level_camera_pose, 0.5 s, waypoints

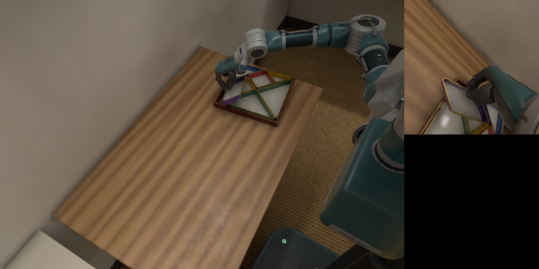R 69 820 811, 10 99 -4, -92 10 37, 0, tips 14 40 124, 24 51 125, 7 53 125, -10 43 56, -22 42 51. Camera 908, -2 81 59, 100 3 0
R517705453510599496408510537000t500500500i500500500m500500500r500500500l500500500

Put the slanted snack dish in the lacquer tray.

R517707467508600496409509541000t500529485i497489495m499487493r500499500
